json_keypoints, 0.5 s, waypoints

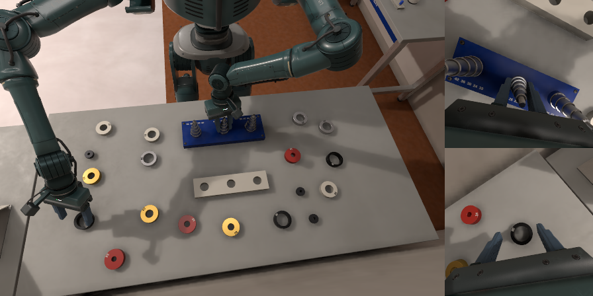R 597 -473 61, 48 -16 -86, -34 -94 -2, 72. L 341 1 57, 25 4 -97, 19 -98 1, 31. Base. Camera 729 -79 787, -39 8 -92, 13 99 3
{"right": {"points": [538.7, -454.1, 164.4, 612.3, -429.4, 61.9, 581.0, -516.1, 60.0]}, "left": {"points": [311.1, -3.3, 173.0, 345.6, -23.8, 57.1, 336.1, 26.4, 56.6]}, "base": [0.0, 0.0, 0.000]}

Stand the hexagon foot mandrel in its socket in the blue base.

{"right": {"points": [538.8, -454.0, 164.7, 612.3, -429.2, 62.2, 581.0, -516.0, 60.3]}, "left": {"points": [311.2, -3.5, 173.1, 346.8, -29.8, 57.1, 335.0, 32.2, 56.6]}, "base": [-0.1, 0.0, 0.000]}
